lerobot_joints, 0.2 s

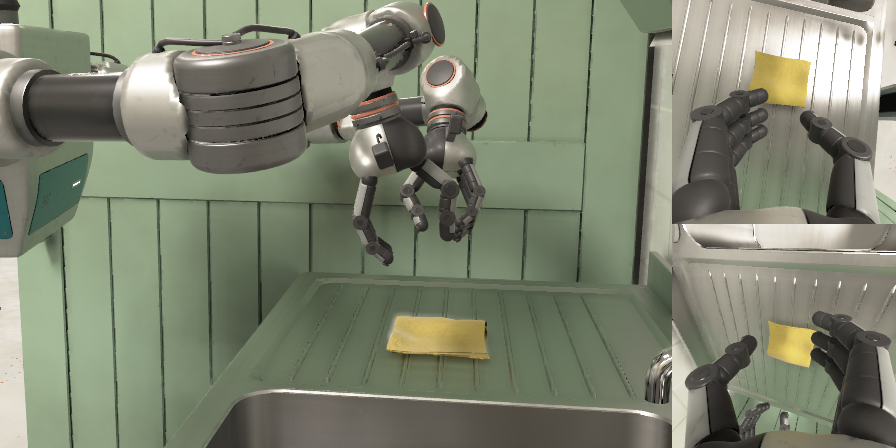R joints 91 35 -79 99 -104 94 66, 581 -148 172, 31 -2 -95, -95 7 -31, 60, tips 0 -40 145, 23 38 147, 0 38 147, -23 38 147. L joints 80 25 -72 60 -73 84 -152, 647 62 153, -12 -56 -82, -99 12 7, 35, tips 0 27 145, 23 -25 147, 0 -25 147, -23 -26 146. Torso joints 709. Base. Camera 435 -1210 380, 5 98 -18, 100 -5 1
{"right_j1.pos": 91.3, "right_j2.pos": 35.1, "right_j3.pos": -79.0, "right_j4.pos": 98.7, "right_j5.pos": -104.0, "right_j6.pos": 94.2, "right_j7.pos": 65.6, "right_grip.pos": 47, "right_thumb_x.pos": 0.0, "right_thumb_y.pos": -39.6, "right_thumb_z.pos": 145.1, "right_index_x.pos": 23.0, "right_index_y.pos": 38.1, "right_index_z.pos": 147.1, "right_middle_x.pos": 0.0, "right_middle_y.pos": 37.8, "right_middle_z.pos": 146.5, "right_ring_x.pos": -23.0, "right_ring_y.pos": 37.9, "right_ring_z.pos": 146.6, "left_j1.pos": 79.6, "left_j2.pos": 24.6, "left_j3.pos": -71.8, "left_j4.pos": 60.0, "left_j5.pos": -72.7, "left_j6.pos": 84.4, "left_j7.pos": -152.1, "left_grip.pos": 27, "left_thumb_x.pos": 0.0, "left_thumb_y.pos": 27.1, "left_thumb_z.pos": 145.1, "left_index_x.pos": 23.0, "left_index_y.pos": -25.4, "left_index_z.pos": 146.7, "left_middle_x.pos": 0.0, "left_middle_y.pos": -25.2, "left_middle_z.pos": 146.7, "left_ring_x.pos": -23.0, "left_ring_y.pos": -25.6, "left_ring_z.pos": 146.5, "t1.pos": 708.9, "forward.pos": 0.0, "left.pos": 0.0, "turn_left.pos": 0.0}

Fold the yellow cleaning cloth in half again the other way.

{"right_j1.pos": 91.4, "right_j2.pos": 36.1, "right_j3.pos": -78.8, "right_j4.pos": 98.7, "right_j5.pos": -103.1, "right_j6.pos": 94.8, "right_j7.pos": 64.9, "right_grip.pos": 48, "right_thumb_x.pos": 0.0, "right_thumb_y.pos": -40.1, "right_thumb_z.pos": 145.1, "right_index_x.pos": 23.0, "right_index_y.pos": 38.5, "right_index_z.pos": 147.1, "right_middle_x.pos": 0.0, "right_middle_y.pos": 38.2, "right_middle_z.pos": 146.6, "right_ring_x.pos": -23.0, "right_ring_y.pos": 38.3, "right_ring_z.pos": 146.6, "left_j1.pos": 79.6, "left_j2.pos": 24.5, "left_j3.pos": -71.8, "left_j4.pos": 59.9, "left_j5.pos": -72.7, "left_j6.pos": 84.5, "left_j7.pos": -152.2, "left_grip.pos": 28, "left_thumb_x.pos": 0.0, "left_thumb_y.pos": 28.1, "left_thumb_z.pos": 145.3, "left_index_x.pos": 23.0, "left_index_y.pos": -25.3, "left_index_z.pos": 146.7, "left_middle_x.pos": 0.0, "left_middle_y.pos": -26.0, "left_middle_z.pos": 146.6, "left_ring_x.pos": -23.0, "left_ring_y.pos": -25.0, "left_ring_z.pos": 147.1, "t1.pos": 708.9, "forward.pos": -0.1, "left.pos": -0.2, "turn_left.pos": 0.0}
